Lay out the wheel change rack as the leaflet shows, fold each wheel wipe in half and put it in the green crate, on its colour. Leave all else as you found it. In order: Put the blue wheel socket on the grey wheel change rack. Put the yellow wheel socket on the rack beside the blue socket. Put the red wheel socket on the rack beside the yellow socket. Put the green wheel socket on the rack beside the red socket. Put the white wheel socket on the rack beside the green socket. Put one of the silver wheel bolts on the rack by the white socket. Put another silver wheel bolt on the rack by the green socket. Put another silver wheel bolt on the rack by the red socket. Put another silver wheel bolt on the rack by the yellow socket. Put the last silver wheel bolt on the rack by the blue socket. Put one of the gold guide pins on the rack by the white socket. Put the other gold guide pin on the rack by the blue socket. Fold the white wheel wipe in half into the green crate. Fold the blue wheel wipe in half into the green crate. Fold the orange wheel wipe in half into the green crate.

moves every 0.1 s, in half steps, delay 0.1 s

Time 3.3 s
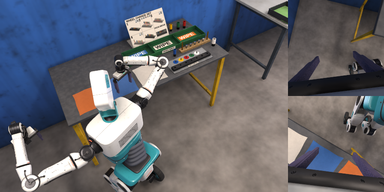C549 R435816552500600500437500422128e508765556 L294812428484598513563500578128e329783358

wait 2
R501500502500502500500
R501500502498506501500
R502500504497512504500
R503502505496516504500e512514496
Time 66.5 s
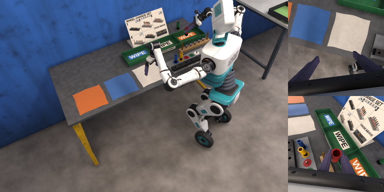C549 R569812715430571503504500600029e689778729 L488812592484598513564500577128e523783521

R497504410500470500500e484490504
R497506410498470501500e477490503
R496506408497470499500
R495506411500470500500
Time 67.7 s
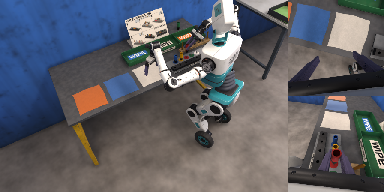C549 R567831675436571471460501592029e675776732 L488812592484598513564500577128e523783521

R502542499
R502532499
R502520499
R501510502
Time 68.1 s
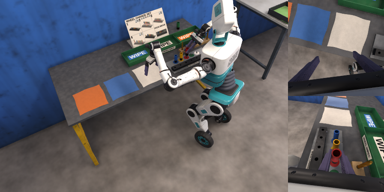C549 R567839675436571471460501592029e674780733 L488812592484598513564500577128e523783521

hold
hold
hold
R497500499
R493502499
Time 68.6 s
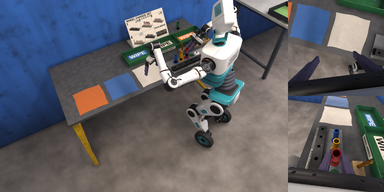C549 R567840675436571472460501592029e674781733 L488812592484598513564500577128e523783521

R493504499
R496506500
R500508500
R500510500
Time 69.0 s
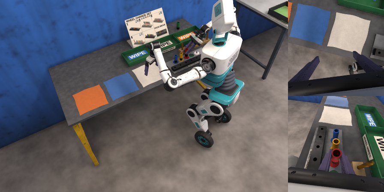C549 R566842675436571472460501592029e673781733 L488812592484598513564500577128e523783521

R500510500
R500510500
R500498500
hold
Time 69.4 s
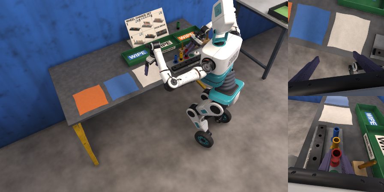C549 R566844675436571471460501592029e672782734 L488812592484598513564500577128e523783521

R500496500
hold
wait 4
R502500499
R502504499
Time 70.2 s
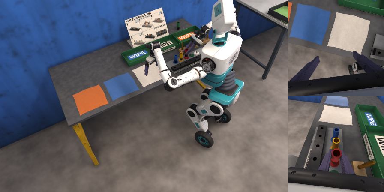C549 R566843675436571472460501592029e673782734 L488812592484598513564500577128e523783521

R502508499
R500508500
R500510500
R500510500
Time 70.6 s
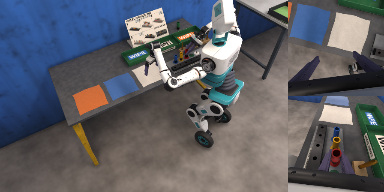C549 R566844675436571472460501592029e673783734 L488812592484598513564500577128e523783521

R500508500
R500506500
R500504500
R501504502
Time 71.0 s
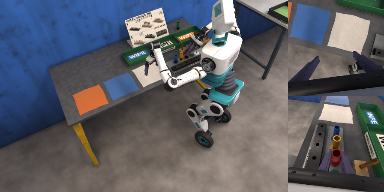C549 R566846675436571472460501592029e672784734 L488812592484598513564500577128e523783521

R500504500
R500504500
R500508500
hold
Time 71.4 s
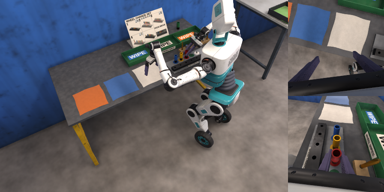C549 R566847675435571472460500592029e672784734 L488812592484598513564500577128e523783521

R500500500
hold
hold
hold
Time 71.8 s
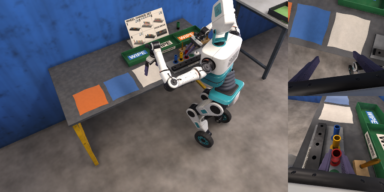C549 R566847675436571472460501592029e672784734 L488812592484598513564500577128e523783521

hold
hold
R500500500500498500517
hold
hold
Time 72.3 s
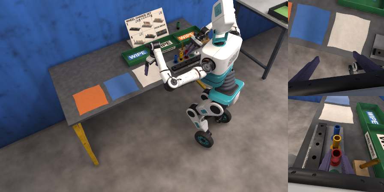C549 R566847675436571471459500591029e672784734 L488812592484598513564500577128e523783521

hold
hold
hold
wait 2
R500488500
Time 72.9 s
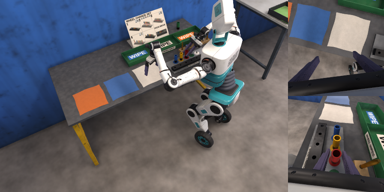C549 R566847675436571471459501591046e672784734 L488812592484598513564500577128e523783521

R502474499
R505460502
R506450504
R505442502
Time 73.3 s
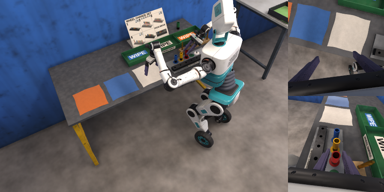C549 R567840675436571471459501591046e674782733 L488812592484598513564500577128e523783521

R504438503500502500500
R503438514500504500500
R501442529500508500504e521480492
R498456553500516500500
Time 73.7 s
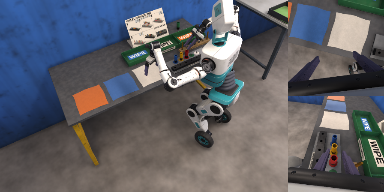C549 R568826678435571473462500592046e677778732 L488812592484598513564500577128e523783521

R494470572500522500500
R493484584500526500500
R491492588500528500500
R493494591500530500500
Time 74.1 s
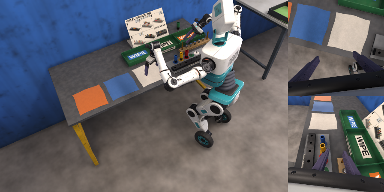C549 R567820694431571484478501598050e683778731 L488812592484598513564500577128e523782521

R495494592500530500500
R497494591502530499500
R495496588502528499500e505494497
R495498588500528500500
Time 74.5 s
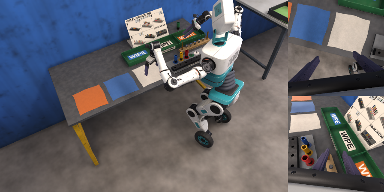C549 R566819714430571500501501600050e686779730 L488812592484598513564500577128e523782521

R495500588501528502500
R498504589502528499500
R499506586502528499505
R500508583502528499500
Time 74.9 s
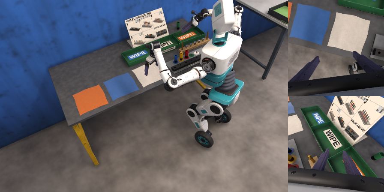C549 R565819734431571515522501598050e686779730 L488812592484598513564500577128e523783521

R502510584500526500500
R501512582501526502500
R500514580503526501497e486494503
R501514578502526499500
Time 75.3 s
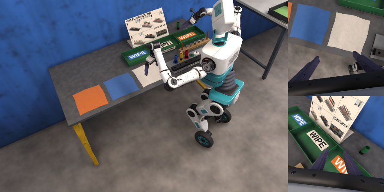C549 R565822752436571528541501591055e684780731 L488812592484598513564500577128e523783521

R501514578500526500500
R503520577500524500500
R502522575501524502500
R502522575503524501500
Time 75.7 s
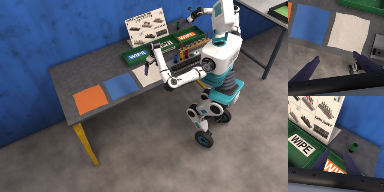C549 R565826770442571540557500582052e679779732 L488812592484598513564500577128e523782521

R500524576502524499500
R502522575500524500500e464496505
R502522571501524502500
R501516564503522501500
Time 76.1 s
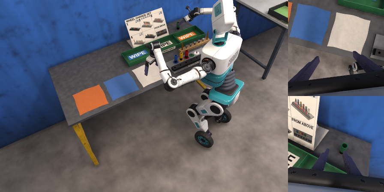C549 R566831786451571550571500570052e672779733 L488812592484598513564500577128e523783521

R501514555502518499500
R501510542500514500500
R501506529500510500500
R501502515
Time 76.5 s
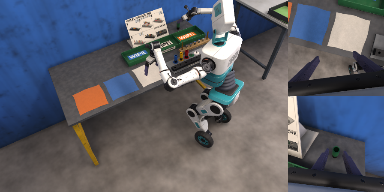C549 R566834797457571556580500560052e665780734 L488812592484598513564500577128e523783521

R500500504
hold
hold
R497508504
R494516505
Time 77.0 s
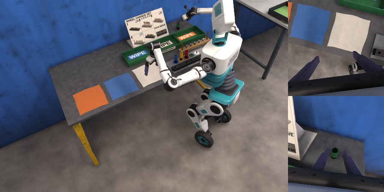C549 R566834799458571556580500560052e664780734 L488812592484598513564500577128e523783521

R489524510
R487528513
R485532514
R484534517
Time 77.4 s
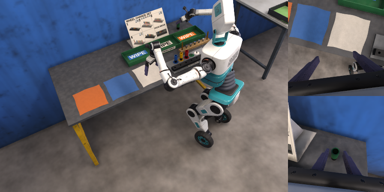C549 R563840801458571556580500560052e661782734 L488812592484598513564500577128e523783521

R484532517503500501500
R487528513
R491522509
R495514507
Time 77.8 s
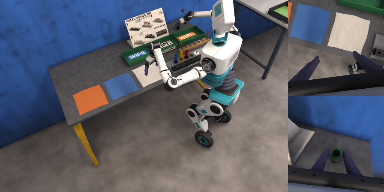C549 R560847805458571557580500559052e656786734 L488812592484598513564500577128e523783521

R497508504
hold
hold
R502500499500500500460
R502500499500500500460
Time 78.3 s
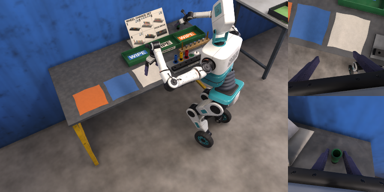C549 R560848805458570557580500559052e654787734 L488812592484598513564500577128e523783521

R500500500500500500460
R500500500500500500460
R500500500500500500490
R500500500500500500490
R500500500500500500490
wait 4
R501488497
